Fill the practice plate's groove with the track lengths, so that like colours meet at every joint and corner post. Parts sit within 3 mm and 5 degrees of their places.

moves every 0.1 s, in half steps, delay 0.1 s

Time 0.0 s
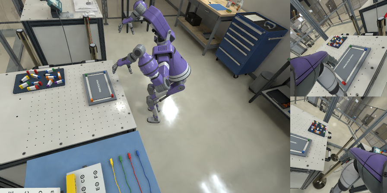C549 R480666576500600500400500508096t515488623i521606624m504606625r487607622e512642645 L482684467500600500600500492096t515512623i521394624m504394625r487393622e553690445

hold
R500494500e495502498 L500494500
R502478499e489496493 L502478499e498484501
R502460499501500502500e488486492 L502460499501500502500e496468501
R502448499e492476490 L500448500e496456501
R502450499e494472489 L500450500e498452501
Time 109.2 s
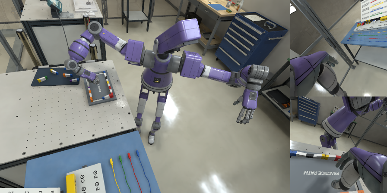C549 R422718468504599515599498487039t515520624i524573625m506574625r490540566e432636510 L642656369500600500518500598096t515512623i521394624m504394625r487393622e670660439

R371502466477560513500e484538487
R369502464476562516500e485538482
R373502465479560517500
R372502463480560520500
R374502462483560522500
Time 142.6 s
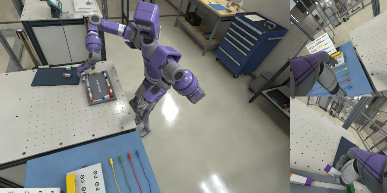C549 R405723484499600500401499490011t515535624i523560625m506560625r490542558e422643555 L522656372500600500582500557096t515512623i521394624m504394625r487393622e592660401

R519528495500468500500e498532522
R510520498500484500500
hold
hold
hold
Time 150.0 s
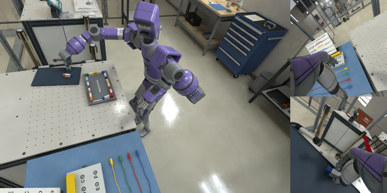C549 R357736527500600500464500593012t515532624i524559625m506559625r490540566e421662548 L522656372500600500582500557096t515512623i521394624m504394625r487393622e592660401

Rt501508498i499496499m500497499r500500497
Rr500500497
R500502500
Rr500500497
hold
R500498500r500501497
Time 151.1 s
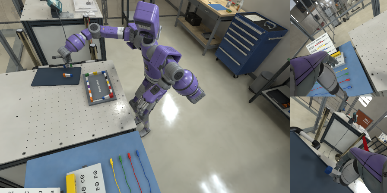C549 R357727527500600500462500592010t515534624i524559626m506559625r490541558e421658551 L522656372500600500582500557096t515512623i521394624m504394625r487393622e592660401

R560458462499442503500e511458573
R578478451499428503500e514474576
R584490446496422501500e517480566
R586496446496418501500
R586500444496416500500
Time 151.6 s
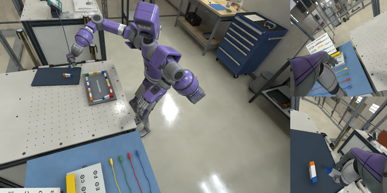C549 R374719516498600498418499558010t515534624i524559626m506559625r490541558e424647567 L522655372500600500582500557096t515512623i521394624m504394625r487393622e592660401

R588506445496416500500
R586502446496418500500
R583508447496422500500
R575516450495426498500
R557526463497442497500
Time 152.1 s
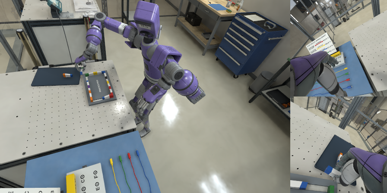C549 R397720502500600494401499488010t515534624i524559626m506559625r490541558e428648579 L522656372500600500582500557096t515512623i521394624m504394625r487393622e592660401

R538532477497462499500e502524510
R520526486497480499500
R509514495
hold
hold
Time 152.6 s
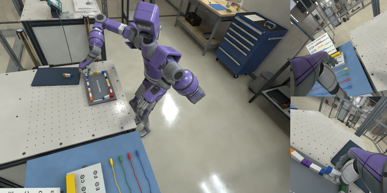C549 R404725497503600493407500464010t515534624i524559626m506559625r490541558e428652581 L522655372500600500582500557096t515512623i521394624m504394625r487393622e592660401

R498500501
R498504501
R496508501498500501500
R494510502496502501500
R497510503
R498510501499502503500
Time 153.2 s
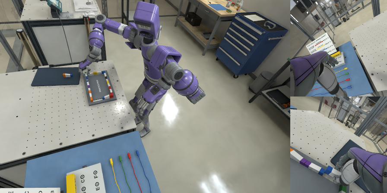C549 R403727497502600491406499465010t515534624i524559626m506559625r490541558e428653582 L522656372500600500582500557096t515512623i521394624m504394625r487393622e592660401

R500512500
R499512503
R498508505
R497506503504500500500
R500506500512500504500
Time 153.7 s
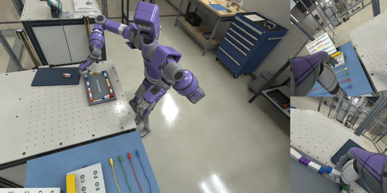C549 R403729498501600491406498466010t515534624i524559626m506559625r490541558e428654582 L522656372500600500582500557096t515512623i521394624m504394625r487393622e592660401

R501510497512500504500
R501512497
R501512497503500501500
R502512499
R502512499
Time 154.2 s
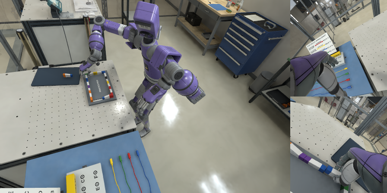C549 R403732498499600498406498466010t515534624i524559626m506559625r490541558e426654578 L522656372500600500582500557096t515512623i521394624m504394625r487393622e592660401

R499512498
R499510498
R500510500
hold
R500504500
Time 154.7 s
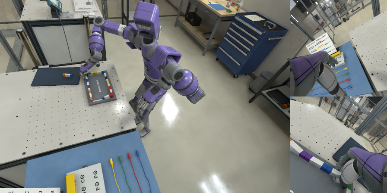C549 R403735497499600498406498465010t515534624i524559626m506559625r490541558e426656576 L522656372500600500582500557096t515512623i521394624m504394625r487393622e592660401

hold
hold
R500500500
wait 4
Rt500504499i500498499m500498499r500501500
Rt500501500i500499500m500499500r500501500
Rt500499500i500501500m500501500r500499500
Rt500498500i500502500m500502500r500499500
Rt500498500i500503500m500503500
Rt500497500i500503500m500503500
Rt500498500i500504500m500503500r500500502
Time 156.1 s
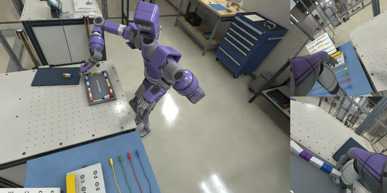C549 R403735497499600498406498465015t515531624i524561626m507562625r490541558e426656576 L522656372500600500582500557096t515512623i521394624m504394625r487393622e592660401

Rt500499500i500502500r500499505
Rr500499506
Rr500499505
Rr500500503
Rr500500502
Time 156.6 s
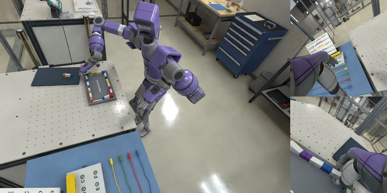C549 R403735497499600498406498465019t515530625i524564626m507564625r490540564e426656576 L522656372500600500582500557096t515512623i521394624m504394625r487393622e592660401

hold
Rr500500501
hold
R500494500t500496500i500504500m500504500
R500478500
R494462502500508500500
R482450505500522500500
R468450506497540499500
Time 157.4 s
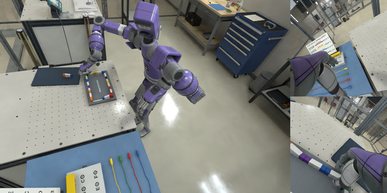C549 R403731498499600498406498467027t515526625i524568626m507568625r490540566e426654577 L522656372500600500582500557096t515512623i521394624m504394625r487393622e592660401

R453464507495556498500
R443480509493568498500e487488460
R442490509494574500500
R442492509494574502500
R442498509494574502500
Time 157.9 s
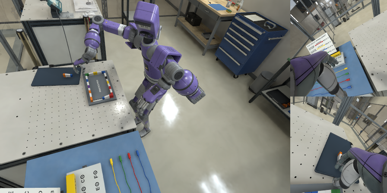C549 R391722499498600494401499517027t515526625i524568626m507568625r490540566e424651570 L522656372500600500582500557096t515512623i521394624m504394625r487393622e592660401

R442500509494572502500
R442502509494574502500
R443502509495572504500
R445508508496572506500
R445512508498570505500
